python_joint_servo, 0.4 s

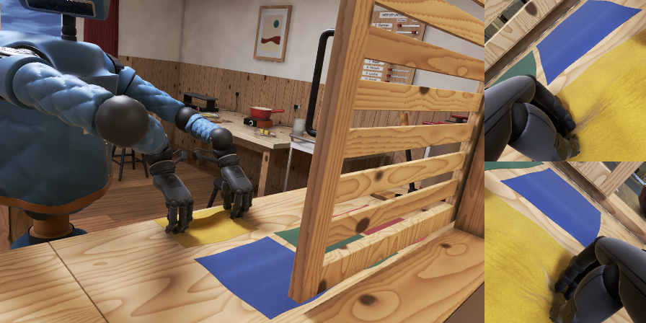R joints 89 30 -112 123 49 -103 144, 420 -167 17, 1 0 -100, 70 -71 1, 15, tips 17 25 123, 24 57 125, 6 55 125, -13 48 121. L joints 67 15 -77 84 49 -57 24, 552 -37 17, 1 -1 -100, -71 71 -1, 8, tips 17 -30 124, 24 -55 124, 6 -53 125, -13 -47 121. Torso joints 370. Camera 575 -1047 439, -1 97 -25, 99 5 12
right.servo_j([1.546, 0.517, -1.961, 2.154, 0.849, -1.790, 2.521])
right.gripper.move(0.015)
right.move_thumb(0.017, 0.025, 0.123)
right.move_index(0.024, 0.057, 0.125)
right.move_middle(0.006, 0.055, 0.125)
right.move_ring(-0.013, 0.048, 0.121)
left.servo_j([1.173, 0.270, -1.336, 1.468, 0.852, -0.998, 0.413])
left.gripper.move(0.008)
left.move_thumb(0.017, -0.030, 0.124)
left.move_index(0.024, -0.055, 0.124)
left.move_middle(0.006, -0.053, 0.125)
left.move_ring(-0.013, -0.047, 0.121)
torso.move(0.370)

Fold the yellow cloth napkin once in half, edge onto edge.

right.servo_j([1.541, 0.515, -1.966, 2.151, 0.847, -1.790, 2.521])
right.gripper.move(0.006)
right.move_thumb(0.017, 0.031, 0.122)
right.move_index(0.024, 0.054, 0.124)
right.move_middle(0.006, 0.050, 0.124)
right.move_ring(-0.012, 0.048, 0.121)
left.servo_j([1.168, 0.271, -1.338, 1.465, 0.847, -0.992, 0.413])
left.gripper.move(0.000)
left.move_thumb(0.016, -0.037, 0.123)
left.move_index(0.024, -0.048, 0.125)
left.move_middle(0.006, -0.049, 0.124)
left.move_ring(-0.012, -0.047, 0.121)
